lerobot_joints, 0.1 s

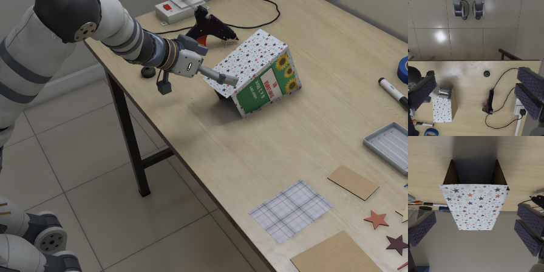R joints 160 17 29 114 -136 -39 122, 575 -137 127, 80 3 -60, -4 100 0, 120. L joints 169 15 80 72 -39 -110 63, 339 59 380, 0 0 -100, 0 100 0, 120. Torso joints 372. Camera 131 -944 760, 32 67 -67, 86 -51 -10
{"right_j1.pos": 160.3, "right_j2.pos": 16.6, "right_j3.pos": 29.4, "right_j4.pos": 113.8, "right_j5.pos": -136.0, "right_j6.pos": -38.5, "right_j7.pos": 122.0, "right_grip.pos": 100, "left_j1.pos": 169.3, "left_j2.pos": 14.7, "left_j3.pos": 80.3, "left_j4.pos": 72.3, "left_j5.pos": -38.9, "left_j6.pos": -110.5, "left_j7.pos": 62.6, "left_grip.pos": 100, "t1.pos": 372.4}

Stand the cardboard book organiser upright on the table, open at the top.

{"right_j1.pos": 158.3, "right_j2.pos": 16.2, "right_j3.pos": 29.4, "right_j4.pos": 111.2, "right_j5.pos": -136.5, "right_j6.pos": -37.8, "right_j7.pos": 121.6, "right_grip.pos": 100, "left_j1.pos": 169.2, "left_j2.pos": 14.7, "left_j3.pos": 80.3, "left_j4.pos": 72.2, "left_j5.pos": -38.9, "left_j6.pos": -110.5, "left_j7.pos": 62.5, "left_grip.pos": 100, "t1.pos": 372.4}
